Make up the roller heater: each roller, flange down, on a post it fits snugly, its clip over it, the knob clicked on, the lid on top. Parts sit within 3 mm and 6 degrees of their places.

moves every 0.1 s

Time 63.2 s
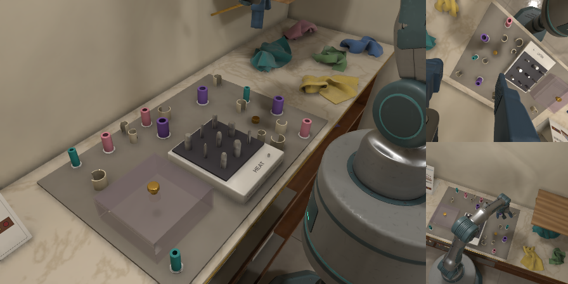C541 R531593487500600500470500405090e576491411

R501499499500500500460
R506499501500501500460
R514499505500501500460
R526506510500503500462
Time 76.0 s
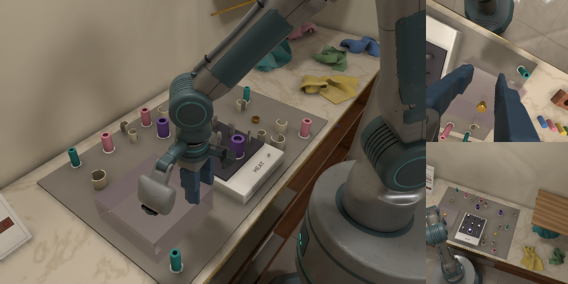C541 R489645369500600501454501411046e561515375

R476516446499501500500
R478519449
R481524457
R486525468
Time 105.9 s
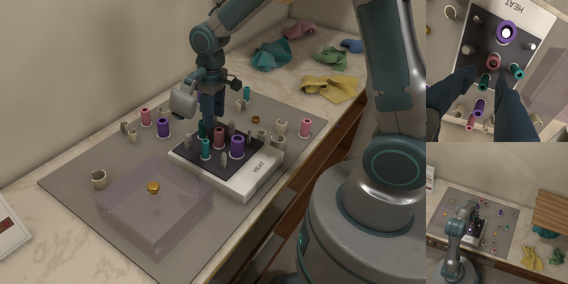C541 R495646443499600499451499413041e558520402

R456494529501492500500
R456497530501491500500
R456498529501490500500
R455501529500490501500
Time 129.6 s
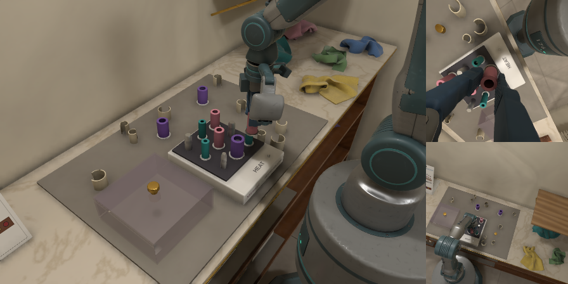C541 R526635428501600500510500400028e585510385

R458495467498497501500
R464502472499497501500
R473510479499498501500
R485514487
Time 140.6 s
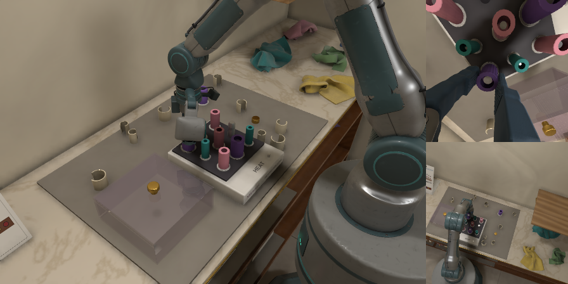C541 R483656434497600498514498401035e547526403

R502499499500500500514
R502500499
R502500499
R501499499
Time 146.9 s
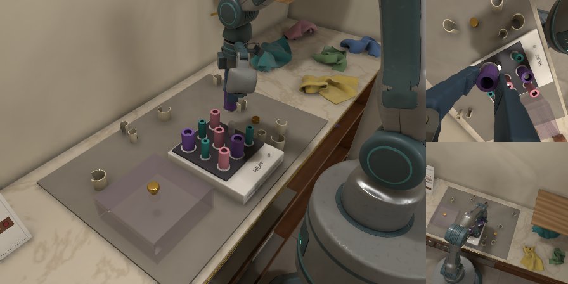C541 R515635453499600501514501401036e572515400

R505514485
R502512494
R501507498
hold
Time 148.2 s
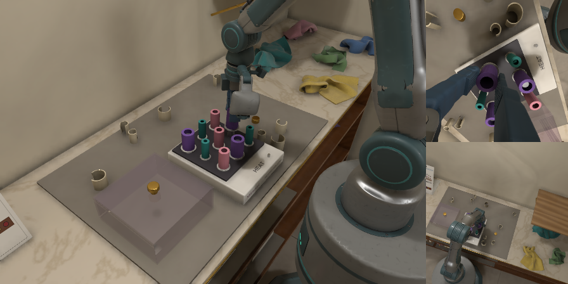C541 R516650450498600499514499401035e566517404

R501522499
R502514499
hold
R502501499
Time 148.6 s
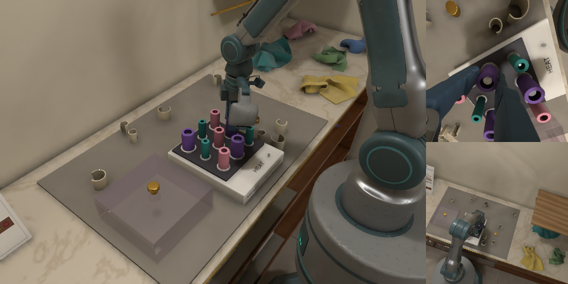C541 R516656450498600499514500401035e563520408

R502501499500500500500
hold
hold
R501499499
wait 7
R501499499500500500515
R501499499500500500512
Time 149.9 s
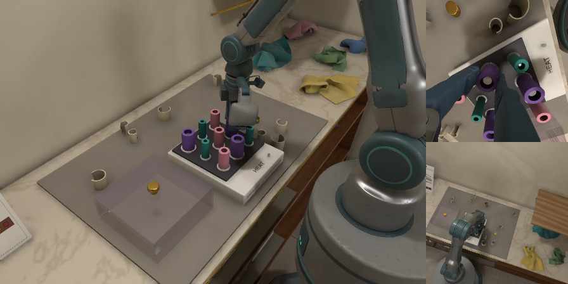C541 R516656450498600499514499401035e563520408

R502501498
R502501498
hold
R501493498
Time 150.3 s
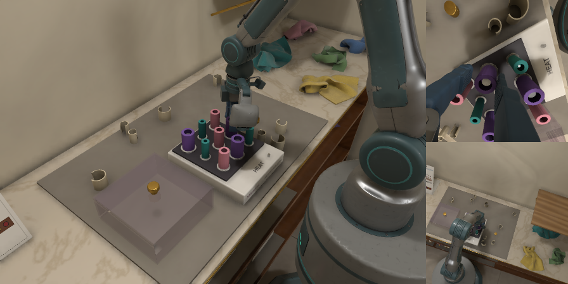C541 R516657450498600499514499401048e563520408

R501485498
R503478499
R507473501500499500500
R518477508500498500500
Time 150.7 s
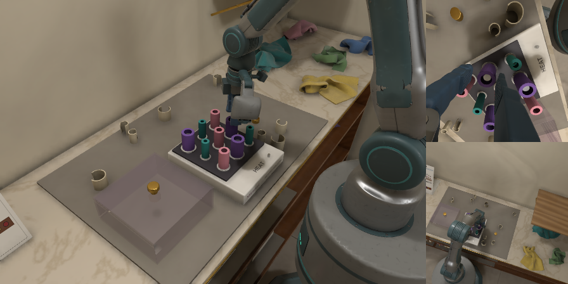C541 R518649450498600499515499401048e567517404

R532486515500497500500
R543498520500496499500
R547506522501496499500
R547512523501495499500
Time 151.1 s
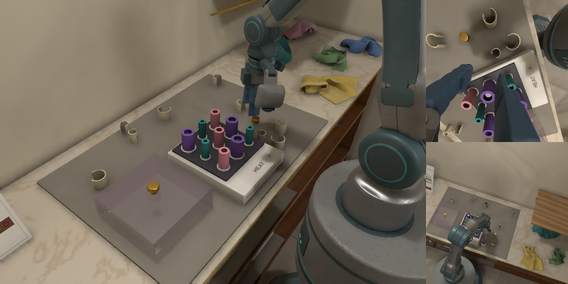C541 R533647457498600499520499402048e575515404

R547516523501495499500
R546519522501495499500
R545522521501496498500
R538524518501496498500
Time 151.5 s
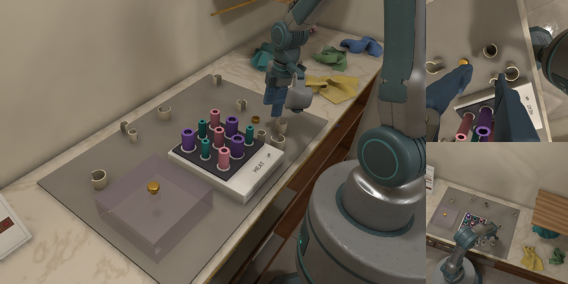C541 R551655466499600499526500404048e579517412

R529524514501497499500
R519521508501498499500
R509516502
R502509499
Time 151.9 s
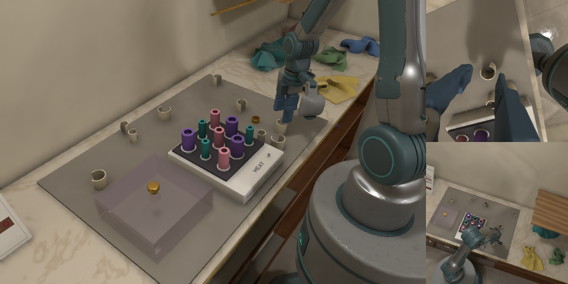C541 R560664470499600499529500404048e579520421

R500503499
hold
hold
R501500499
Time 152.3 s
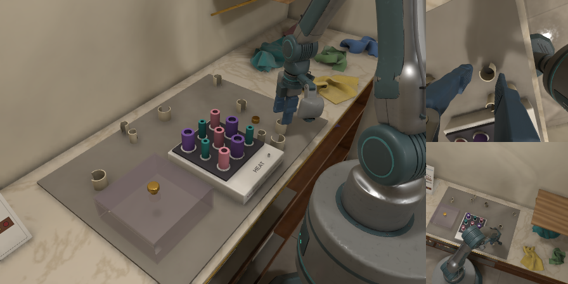C541 R560665470500600500529500404048e579521421

R501505500
R501511500
R501515500
R500516500
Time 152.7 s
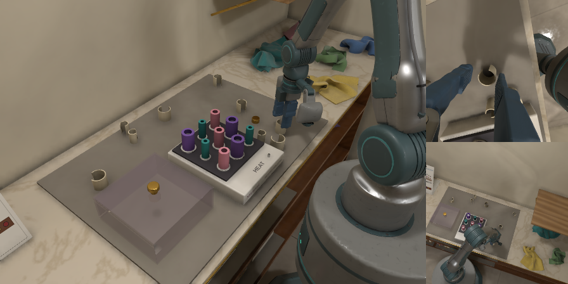C541 R560670471500600500529500404048e578523425

R500514500
R500509500
hold
R501500499
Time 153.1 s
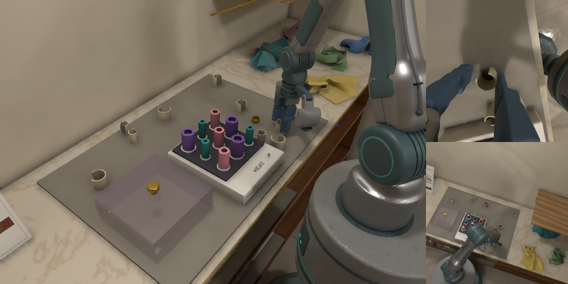C541 R560674471500600500529500404048e576525429

hold
hold
R500498499501500500460
R500498499500500500460
R500499499500500500460
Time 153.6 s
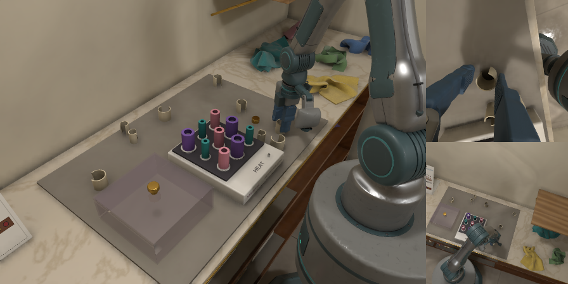C541 R560674471500600500529500404036e576525428

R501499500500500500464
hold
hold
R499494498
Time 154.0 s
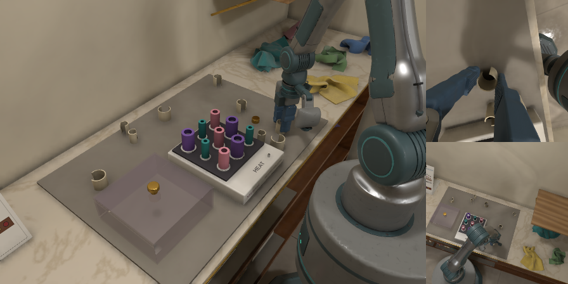C541 R560674471500600500529500404035e576525429

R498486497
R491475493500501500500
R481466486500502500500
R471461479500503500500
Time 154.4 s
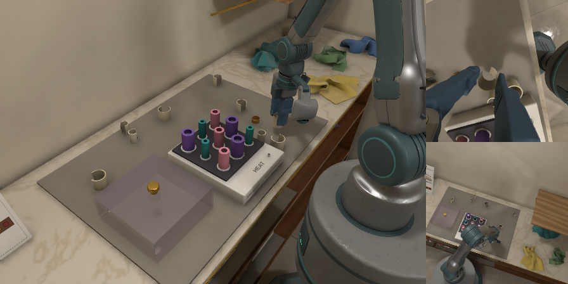C541 R554663468500600500527500404035e577521420

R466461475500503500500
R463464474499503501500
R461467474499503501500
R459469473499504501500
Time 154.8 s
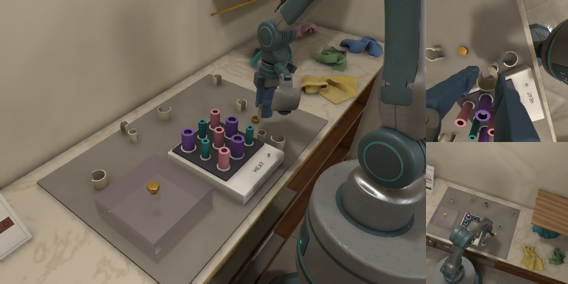C541 R539649458501600501523500403035e576515406

R459471472499504501500
R458473471499504501500
R457475470499503501500
R456478470499503501500
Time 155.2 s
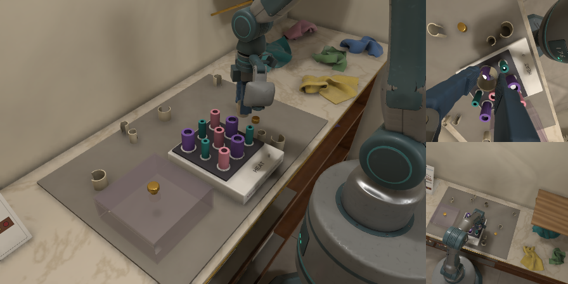C541 R521638446501600501518500402035e575513397

R457483471499503501500
R463493475499503501500
R473504481
R484512489499501501500
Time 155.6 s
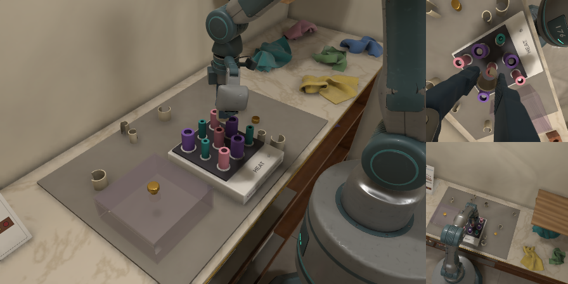C541 R507637438501600500514500401035e570514395

R494514495
R499510498
R501505499
hold
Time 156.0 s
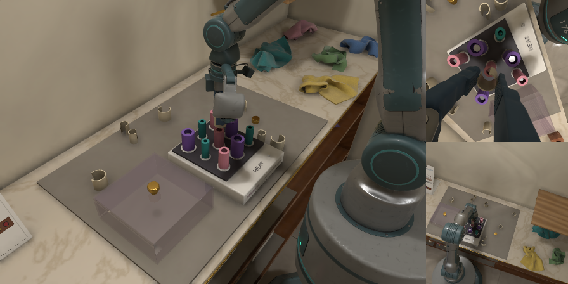C541 R506641437500600499514499401035e567515396

hold
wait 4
R500504500500500501500
R499510500500500502500
R499511500
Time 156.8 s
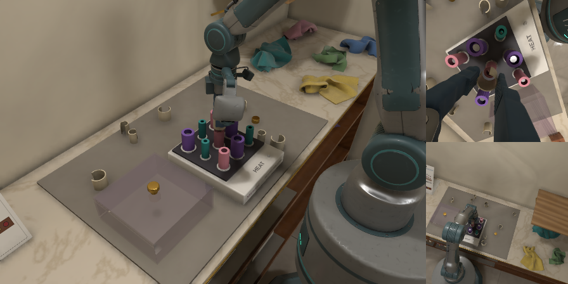C541 R506644437499600499514499401035e566516397

R500509499
R501507499
R501506499
R501503499
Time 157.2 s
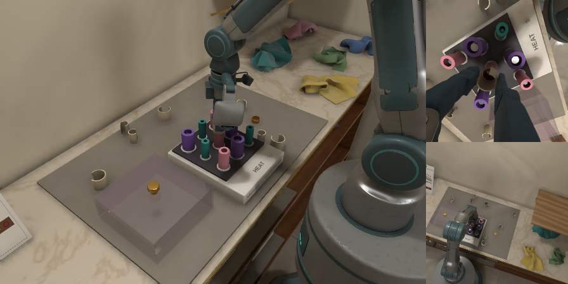C541 R506647437498600499514500401035e564517399

hold
hold
hold
R501508499
R501518499
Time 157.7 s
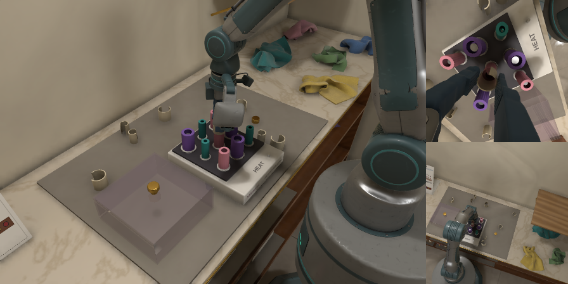C541 R506648437498600499514500401035e564517399

R501526499
R500525500
R501520500
R501514499
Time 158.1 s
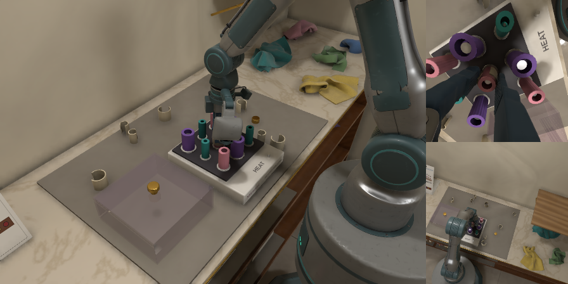C541 R506658437499600499514499401035e557520403

hold
R501501499
hold
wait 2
R500499499500500500515
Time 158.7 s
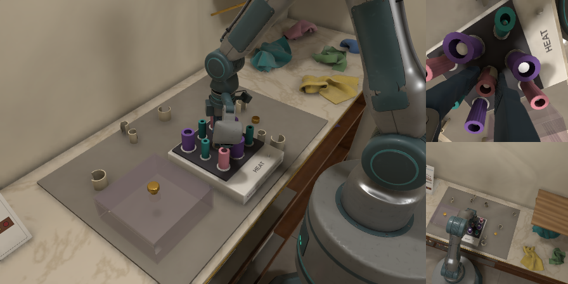C541 R506660437498600499514500401035e556521404

R500499499500500500510
hold
R501499498
R501497498
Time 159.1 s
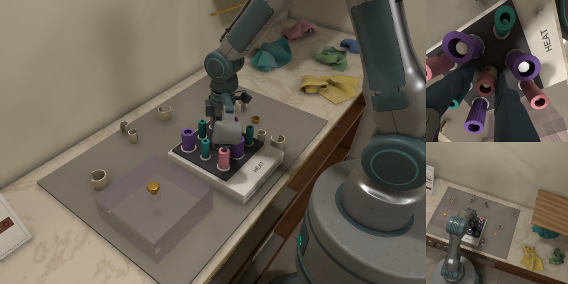C541 R506660437498600499514499401045e556521404

R501490498
R501481498
R500471499
R496467500500501500500
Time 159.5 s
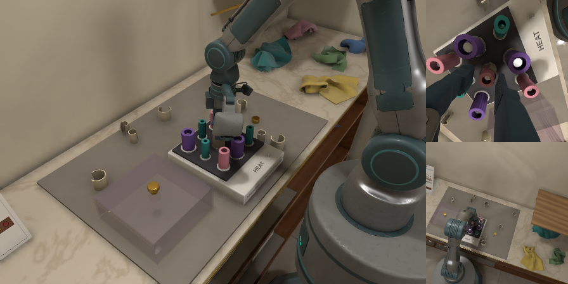C541 R506652437498600499514500401045e560519401

R482470504500502500500
R466478508500503500500
R453488512500505500500
R447496514500506500500
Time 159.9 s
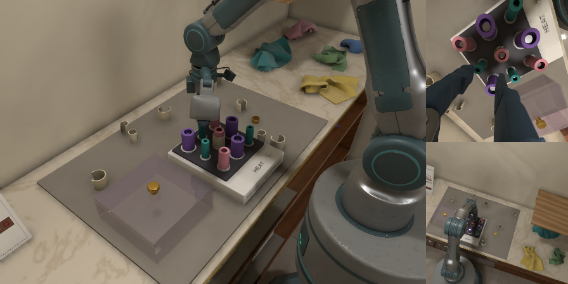C541 R491645441498600499508500400045e558520401

R446501514500506500500
R446504514501506500500
R446506514501506500500
R446509514501506500500
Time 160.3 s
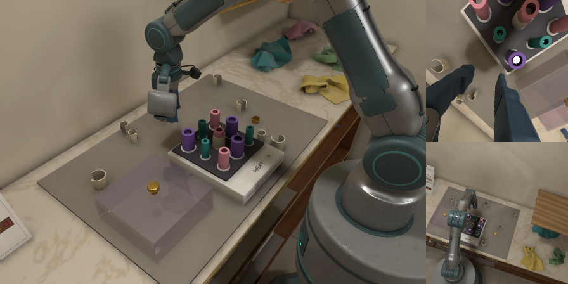C541 R469647447500600500499500400045e542530407

R446512514500506501500
R447514514500506501500
R448517514501506501500
R451521513501506501500
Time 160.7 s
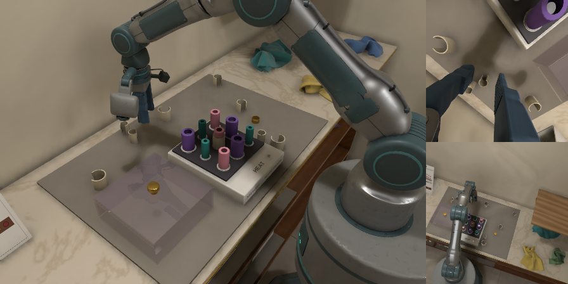C541 R447653453501600500491500400045e526546413

R460525510501505501500
R471526507500503501500
R484522503
R495515501501501501500
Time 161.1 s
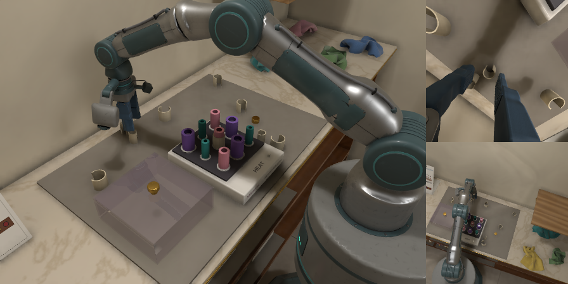C541 R436664456501600500487500401045e516562417

R500507500
hold
hold
hold
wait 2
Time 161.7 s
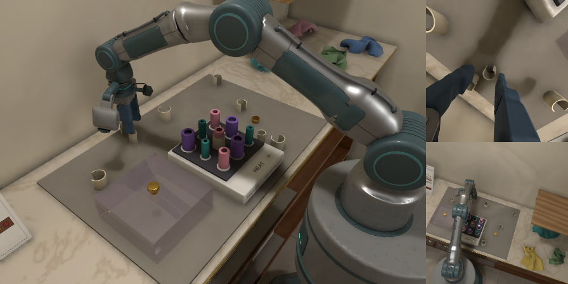C541 R436665456500600501486501401045e515563417

R502504499
R502510500
R502516500
R501517500
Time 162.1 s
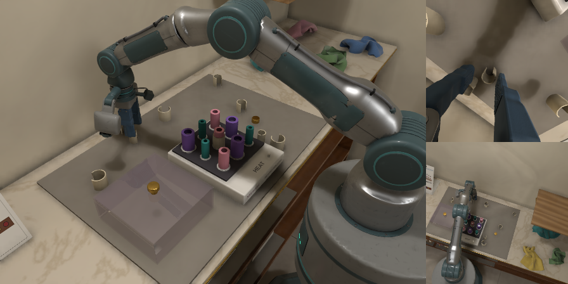C541 R436670456500600500486501401045e514564418

R501513500
R501508500
hold
hold
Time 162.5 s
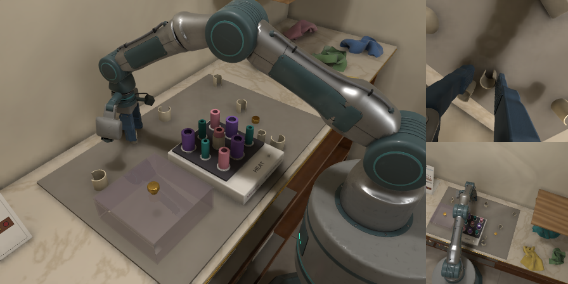C541 R436673457500600501486501401045e514567418

hold
R501499499500500501460
R501499500500500501460
R501498500500500500460
R501498500
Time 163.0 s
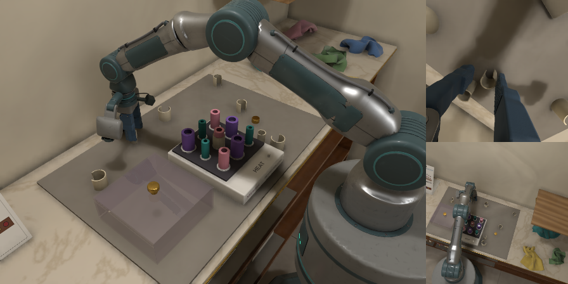C541 R436673457500600500486500401045e514566418

hold
hold
hold
R501499499500500500465
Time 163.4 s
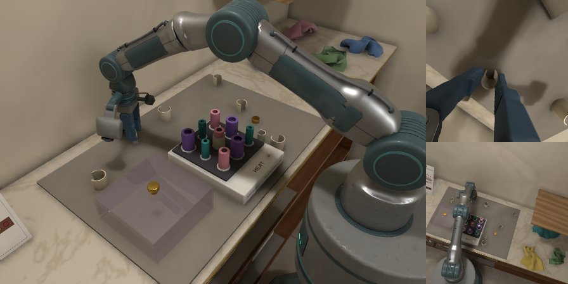C541 R436673457500600500486500401028e514566418

hold
hold
R501497499
R503489498500499500500
R507479496
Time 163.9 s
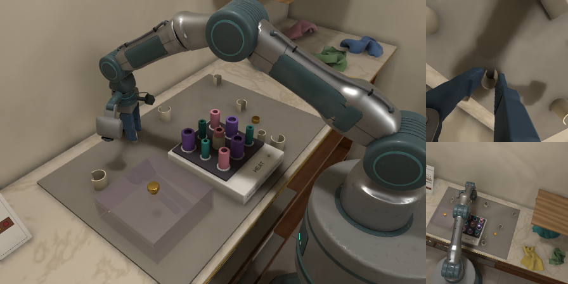C541 R437672457500600500487500401028e514566418

R518468490500497500500
R530461484500496500500
R539460480500495500500
R543462478499494499500
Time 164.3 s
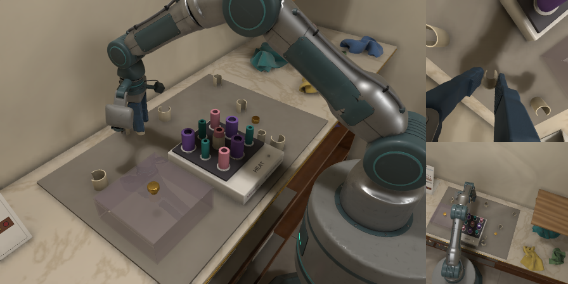C541 R447658451499600501492501400028e524549413

R544466476499494499500
R545468476499494499500
R547470475499493499500
R548472475499493499500
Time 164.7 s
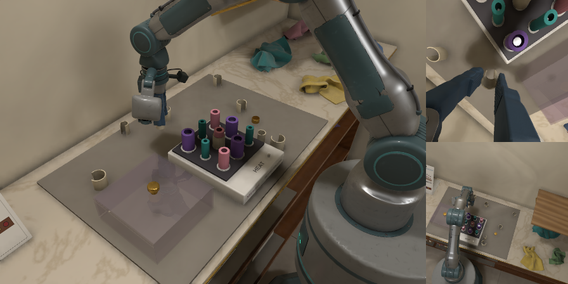C541 R465646442499600500501500400028e539531405

R549474475500494498500
R550476474500494498500
R549481474499494499500
R547487476499495499500
